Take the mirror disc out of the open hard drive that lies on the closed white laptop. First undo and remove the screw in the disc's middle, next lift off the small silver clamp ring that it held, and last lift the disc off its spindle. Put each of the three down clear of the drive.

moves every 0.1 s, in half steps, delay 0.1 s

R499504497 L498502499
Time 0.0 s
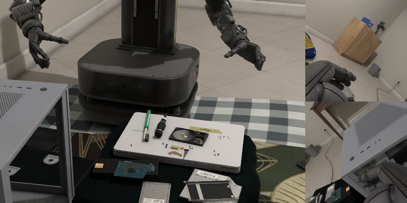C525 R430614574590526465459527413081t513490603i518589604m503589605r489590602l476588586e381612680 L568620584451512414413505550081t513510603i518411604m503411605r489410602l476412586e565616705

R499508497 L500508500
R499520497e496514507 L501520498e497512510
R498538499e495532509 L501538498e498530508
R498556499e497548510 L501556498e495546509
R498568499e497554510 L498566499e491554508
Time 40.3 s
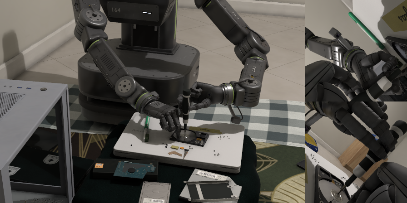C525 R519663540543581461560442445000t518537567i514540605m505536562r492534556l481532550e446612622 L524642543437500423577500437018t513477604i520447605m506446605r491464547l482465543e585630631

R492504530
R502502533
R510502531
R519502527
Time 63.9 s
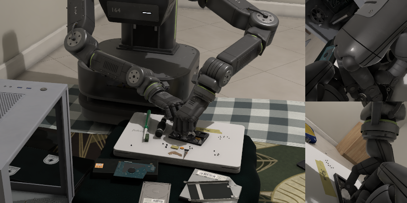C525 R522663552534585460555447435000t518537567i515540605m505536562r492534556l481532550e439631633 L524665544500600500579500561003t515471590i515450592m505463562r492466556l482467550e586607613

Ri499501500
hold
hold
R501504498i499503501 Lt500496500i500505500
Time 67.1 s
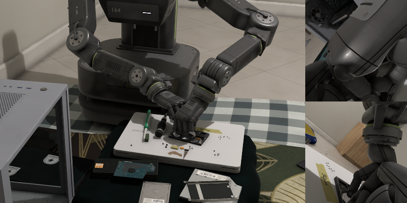C525 R523661551534585460555447435000t518537567i515538604m505536562r492534556l481532550e440630632 L524665544500600500579500561000t515469590i516455592m506463554r491465548l482466544e586607613

R462508483e462484485
R476516486e476488489
R495516497e493496496
R507512504
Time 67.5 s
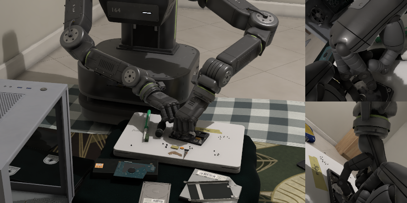C525 R519663550534585460555447435000t518537568i515538604m505536562r492534556l481532550e436628630 L524665544500600500579500561000t515469590i516455592m506463554r491465548l482466544e586607613

R517506510
R525506509e522518515
R528506507e532520516
R530504503e535516515
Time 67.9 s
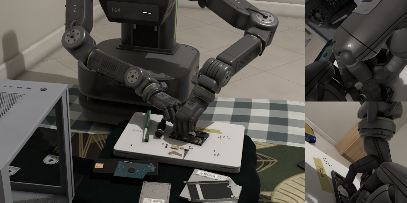C525 R522663551534585460555447435000t518537568i515538604m505536562r492534556l481532550e439630632 L524665544500600500579500561000t515469590i516455592m506463554r491465548l482466544e586607613

R520498502i499504501
R504490500
R477492492i499503501
R459496483i500502501e456486484
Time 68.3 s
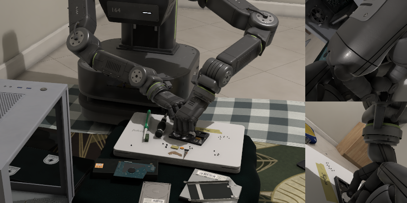C525 R523662551534585460555447435000t518537568i515539604m505536562r492534556l481532550e440630632 L524665544500600500579500561000t515469590i516455592m506463554r491465548l482466544e586607613

R462508483e462482483
R477516487e476486486
R495516497e491494495
R507512504e501502503
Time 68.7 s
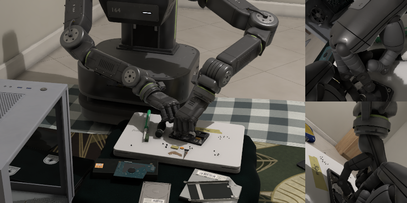C525 R519663550534585460555447435000t518537567i515541605m505536562r492534556l481532550e436628630 L524665544500600500579500561000t515469590i516455591m506463554r491465548l482466544e586607613

R516506509e511512509
R525504509e521518516
R528504507i500499500e530518517
R530502503e533514514
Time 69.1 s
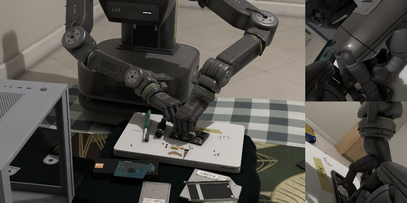C525 R521663551534585460555447435000t518537567i515541605m505536562r492534556l481532550e437629631 L524665544500600500579500561000t515469590i516455591m506463554r491465548l482466544e586607613

R520498502
R504490500
R477492492
R459498483e454486483
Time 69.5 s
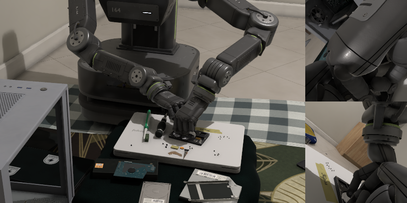C525 R523661551534585460555447435000t518537567i515540605m505536562r492534556l481532550e440630632 L524665544500600500579500561000t515469590i516455592m506463554r491465548l482466544e586607613

R462508483e460482482
R476516489e476486486
R495514497
R507512504
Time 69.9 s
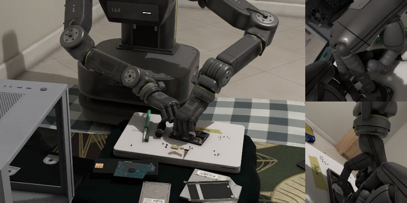C525 R519663550534585460555447435000t518537567i515540605m505536562r492534556l481532550e436628630 L524665544500600500579500561000t515469590i516455592m506463554r491465548l482466544e586607613

R517506507
R525506509e520518514
R528504507e530518517
R530504503e532516516
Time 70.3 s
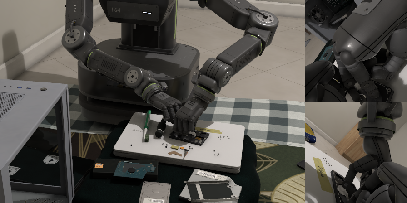C525 R521663551534585460555447435000t518537567i515540604m505536562r492534556l481532550e437629631 L524665544500600500579500561000t515469590i516455591m506463554r491465548l482466544e586607613

R520496502i499501500e519510511
R503490502e498504503
R477490492i500499500e472496493
R457498482i500499500e456486484
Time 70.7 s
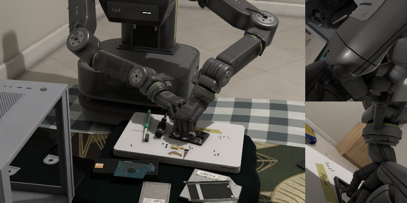C525 R523661551534585460555447435000t518537567i514540605m505536562r492534556l481532550e440630632 L524665544500600500579500561000t515469590i516455592m506463554r491465548l482466544e586607613

R462508483i500499500e462484483
R476516489e476488489
R497516498i500501500
R507512504
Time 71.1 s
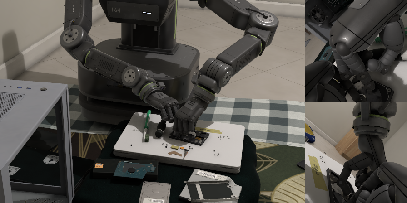C525 R519663550534585460555447435000t518537567i515539604m505536562r492534556l481532550e436628630 L524665544500600500579500561000t515469590i516455591m506463554r491465548l482466544e586607613

R518506508
R525506509e520516514
R528504507e530518517
R530504503e532516516
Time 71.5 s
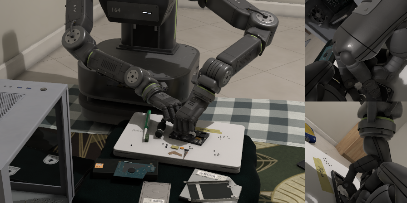C525 R522663551534585460555447435000t518537567i515538604m505536562r492534556l481532550e439630632 L524665544500600500579500561000t515469590i516455591m506463554r491465548l482466544e586607613

R520498502e519510511
R504490500
R477490492
R457498482e453486485
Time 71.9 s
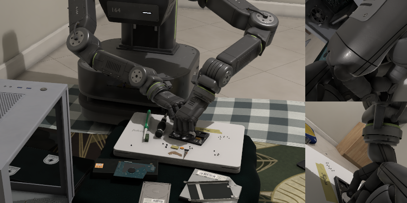C525 R524662552534585460555447435000t518537567i515538604m505536562r492534556l481532550e441630632 L524665544500600500579500561000t515469590i516455591m506463554r491465548l482466544e586607613

R462508483i500502501e461484484
R476516489i500501501e475486488
R497516498
R507512504i500501500
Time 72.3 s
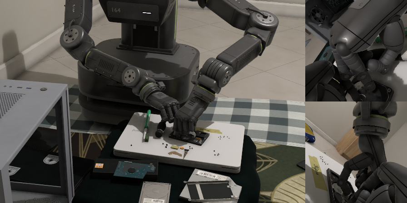C525 R519663550534585460555447435000t518537567i515539604m505536562r492534556l481532550e436628630 L524665544500600500579500561000t515469590i516455591m506463554r491465548l482466544e586607613

R517506507i499500500
R525504509i500499500e520518514
R528504507e530518517
R530504503i500501500e535516515
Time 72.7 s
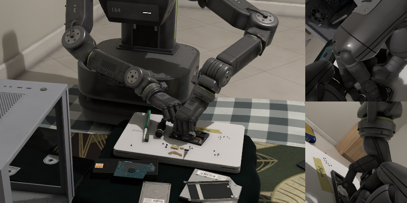C525 R522663551534585460555447435000t518537567i515539604m505536562r492534556l481532550e439630632 L524665544500600500579500561000t515469590i516455591m506463554r491465548l482466544e586607613

R522506501
Ri499502501
R505506499
hold
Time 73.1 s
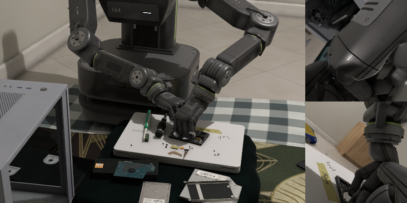C525 R525663551534585460555447435000t518537567i514540604m505536562r492534556l481532550e442630633 L524665544500600500579500561000t515469590i516455591m506463554r491465548l482466544e586607613

hold
hold
R499498502
R496490507e489512507
R486478517e477526519 L501502498
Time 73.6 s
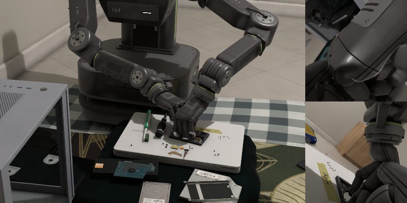C525 R525663552534585460555447435000t518537567i514541605m505536562r492534556l481532550e442631633 L524665544500600500579500561000t515469590i516455591m506463554r491465548l482466544e586607613

R472468530e461536528 L501500498
R445458544e423532525 L501494498
R422454557500498500500e386518518 L498490499
R402458564500496500500i500499500e364506517 L498484499
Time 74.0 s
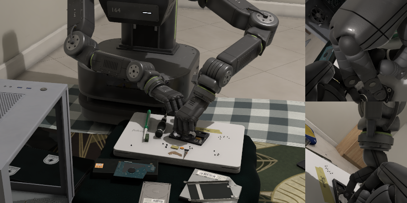C525 R519657557534585460555447435000t518537567i514541605m505536562r492534556l481532550e432636637 L525664544500600500579500561000t515469590i516455592m506463554r491465548l482466544e586606613

R393464563500494500500e361498522 L498484499
R401474556e378494527 L501488498
R417480545503494499500e403492525
R446488529e439492518
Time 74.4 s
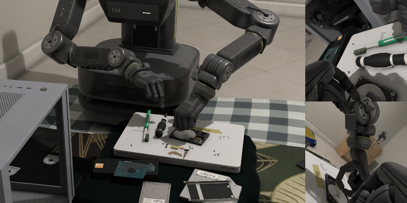C525 R505651566534585460556447437000t518537567i515540604m505536562r492534556l481532550e416636640 L524662544500600500579500561000t515469590i516455592m506463554r491465548l482466544e587606613

R471496514e467494509
Re486496504
hold
hold
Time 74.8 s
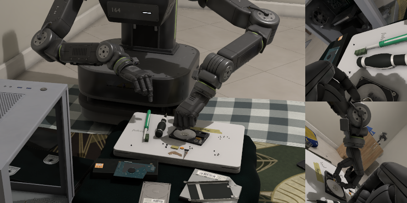C525 R499649570536585461557448437000t518537567i515539604m505536562r492534556l481532550e408635642 L525662544500600500579500561000t515469590i516455592m506463554r491465548l482466544e587605613

L505502512500506500500
L513502526500514500500
L523502545500524500500
L531502559500530500500
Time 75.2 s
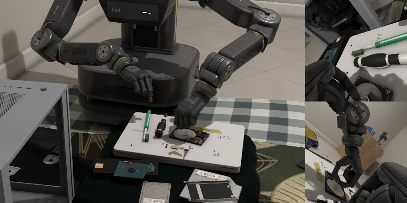C525 R499649570536585461557448437000t518537567i515539604m505536562r492534556l481532550e408635642 L526662547500600500583500556000t515469590i516455592m506463554r491465548l482466544e589604615

L535502568502534501500t502495498i500503499
L536504571502536501500
L531510559502530501500
L523518545503522499500
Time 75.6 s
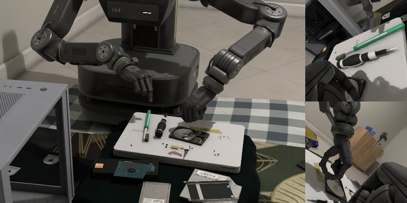C525 R499649570536585461557448437000t518537567i515539604m505536562r492534556l481532550e408635642 L532662558500600500592500540000t516468590i516455593m506463554r491465548l482466544e596601622

L515522527
L509524517
L505520507
L502516504t500497499i501504497
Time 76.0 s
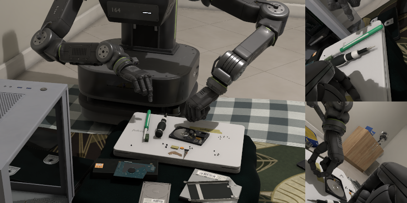C525 R499649570536585461557448437000t518537567i515539604m505536562r492534556l481532550e408635642 L534665562500600500594500535000t516468590i516455593m506463554r491465548l482466544e597601624

L500512500
L500510500500500500500
hold
hold
